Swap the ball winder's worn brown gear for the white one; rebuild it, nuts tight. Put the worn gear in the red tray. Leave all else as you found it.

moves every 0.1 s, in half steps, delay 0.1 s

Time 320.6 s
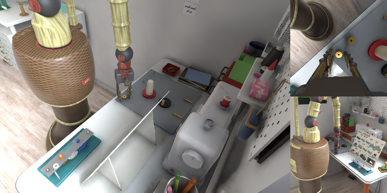C545 R486689438500600500596500529038e465518445

R500498500500500500500
hold
hold
hold
hold
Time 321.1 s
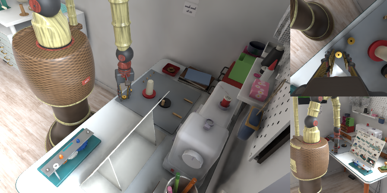C545 R486689438500600500596501529023e465518445

hold
hold
hold
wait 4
R497494500
hold
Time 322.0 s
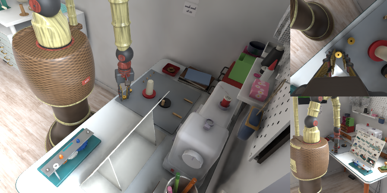C545 R486689438500600500596500529022e465518445

hold
hold
R499482498
R496464495
R489446481
R478440461
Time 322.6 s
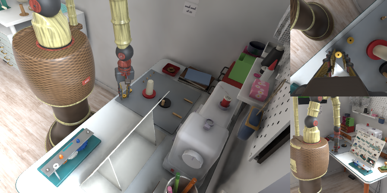C545 R486684437500600500596500529022e460512445

R466448437
R455464418
R452474408
R449476407
R450476409
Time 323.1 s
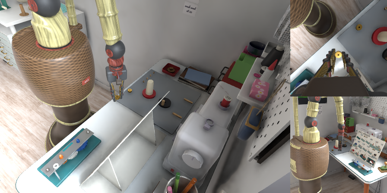C545 R476673418500600501596499529022e447504433

R450476409
R450476409
R450476406
R450476406
R450476409
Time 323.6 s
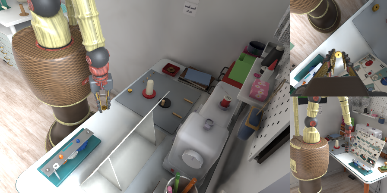C545 R463667394501600501596499529022e435502422

R450480409
R451488413
R463516434
R477542460
R489546481
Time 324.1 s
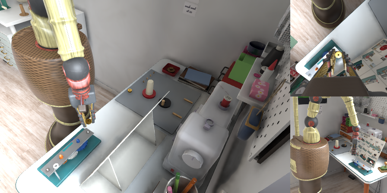C545 R452667373500600501596499529022e429506411

R498530494
R498514504
hold
hold
hold
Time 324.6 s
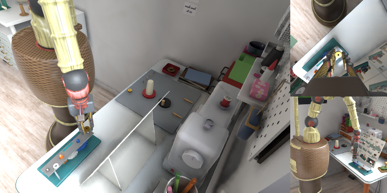C545 R451674371500600500596500529022e430509408

hold
hold
hold
R501496504
hold
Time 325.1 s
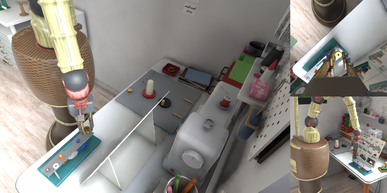C545 R451674371500600500596500529022e430509408

hold
hold
R498498501
R498500501500502500500
R498504501
R500506503
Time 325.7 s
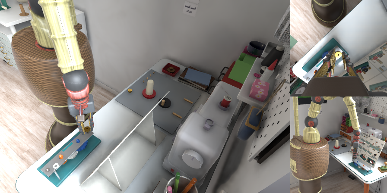C545 R451674371500600500596500528022e430510407

R500506503
R500504503
R498502504
R498502501
R498504501
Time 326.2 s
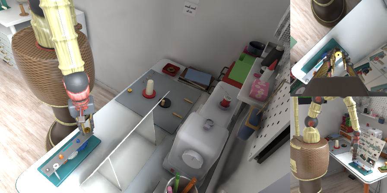C545 R451676371500600500596500528022e431511406

hold
R498498501
hold
hold
R497498500497546500500
R497498500499592498500
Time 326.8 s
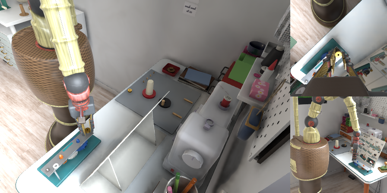C545 R451677371500600500597500524022e431511406

R497498500500610500500
R497498500500612500500
R498498501500612500500
R497498503500612500500
R497498503499610498500
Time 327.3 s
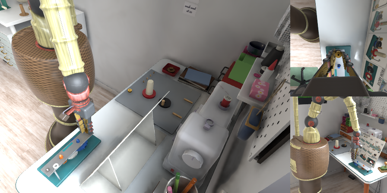C545 R451677371500600500571500430022e431511406

R497498503499610498500
R497498503500610500500
R498498504500610500500
R498498504500610500500
R500498503500610500500
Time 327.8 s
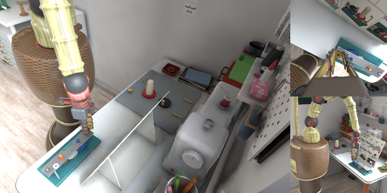C545 R451677372500600500476500403022e431511406

R500498503499610498500
R501498504499610498500
R501498504499612498500
R503498503502610499500
R503498503502610499500
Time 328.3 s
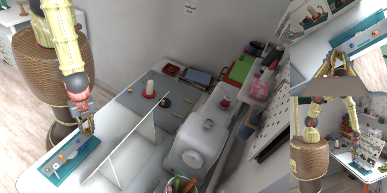C545 R451677372499600499404499472022e431512407

R503498503499610498500
R501498502499610498500
R501498502499610498500
R503498500499610498500
R503498500499610498500
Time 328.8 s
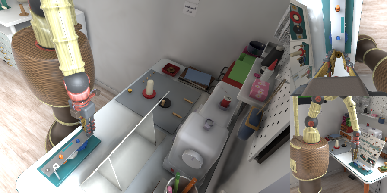C545 R451677372499600500427499568022e431512407

R503498500499610498500
R502498499499610498500
R502498499499610498500
R502498499499610498500
R502498499497610500500
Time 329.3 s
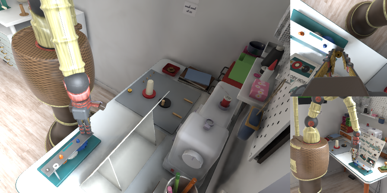C545 R451677372499600501521499598022e431512407

R499498498497604500500
R499498498499566498500
hold
hold
R500496500497498500514
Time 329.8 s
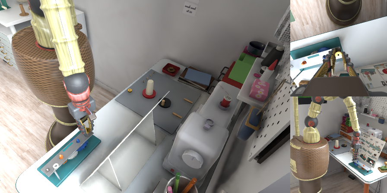C545 R451677372500600500573500568022e431512407

R498496501497492500507
R498496501500456500500
R498496501500418500500
R498496501500400500500
R498496501498396501500
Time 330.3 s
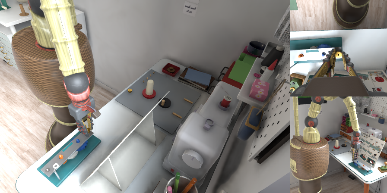C545 R451677372500600500540500592027e431512407

R498496501498398501500
R500496503500398500500
R500498503500396500500
R498498501500396500500
R498496501500398500500
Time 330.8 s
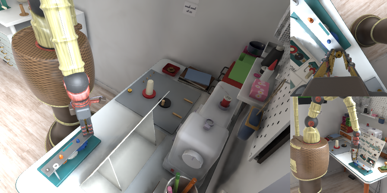C545 R451677372500600500446500584029e431512407

R500496503500398500500
R500496503498398501500
R500498503498398501500
R500498503501396502500
R497496503501396502500
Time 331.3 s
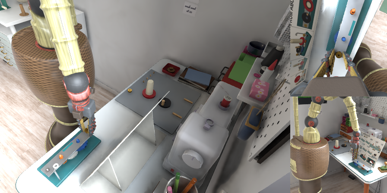C545 R451677372500600500400500504029e431512407

R498496501500398500500
R500498503500398500500
R500498503500398500500
R498496501498396501500
R498496501498396501500
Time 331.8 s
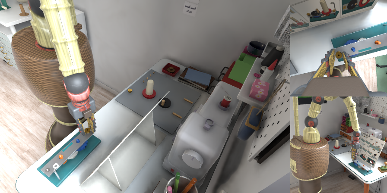C545 R451677371500600500441500420029e431512407

R500496503500398500500
R500498503500398500500
R498498504500398500500
R498496504500398500500
R498496501500396500500
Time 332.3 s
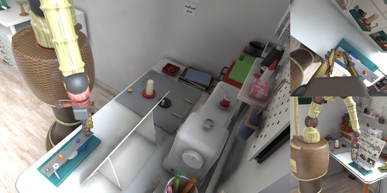C545 R451677372500600500533500405029e431511406

R498496501498396501500
R500498503498398501500
R500498503500398500500
R500496503500396500488
R500496503500398500500
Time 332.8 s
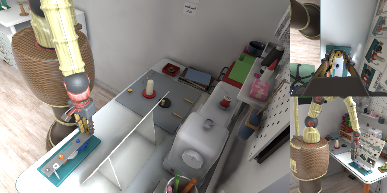C545 R451677371500600500597500474029e431511406

R500496503500412500500
R498496501500486500500
R498496501500566500500
R498496501499604498500
R498496501499612498500
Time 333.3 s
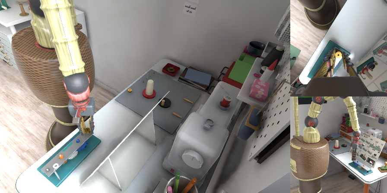C545 R451677372500600500599500486023e431511406

R498496501500612500500
R498496501500610500500
R500496503500610500500
R500496503500610500500
R500496503499610498500
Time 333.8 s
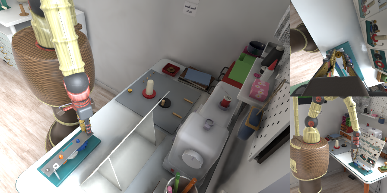C545 R451677371499600500538500407022e431512406

R500496503499610498500
R500496503499610498500
R500496503499610498500
R500496503500610497500
R501496502500610497500
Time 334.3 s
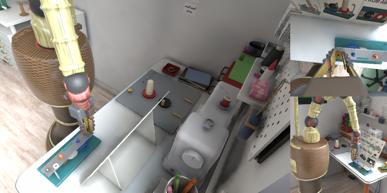C545 R451677372499600500440499420022e431512407

R501496502500610500500
R501496502500612500500
R501496502499612498500
R501496502499610498500
R501496502499610498500
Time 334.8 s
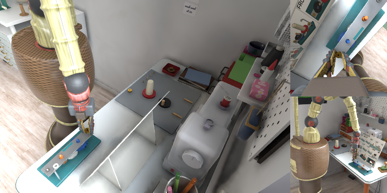C545 R451677372499600500401499512022e431512407

R501496502499610498500
R500496500499610498500
R500496500499610498500
R500496500499610498500
R500496500497612500500
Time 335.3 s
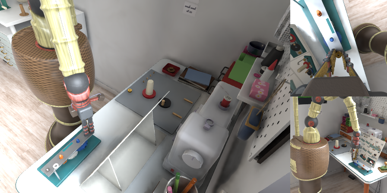C545 R451677372499600501460499591022e431512407

R500496500497612500500
R500496500497610500500
R500496500499610498500
R500496500499602498500
R500496500497564500500
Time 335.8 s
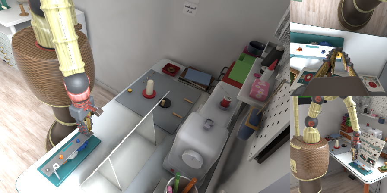C545 R451677372500600501558500581022e431512407

hold
hold
R498496501500500500500
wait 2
R498496501500498500514
R498496501500490500508
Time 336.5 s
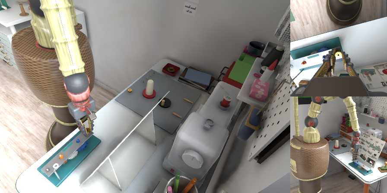C545 R451677372500600500573500569022e431512407

R498496501500454500500
R498496501498414501500
R500496500498392501500
R498498501500388500500
R500498503500390500500
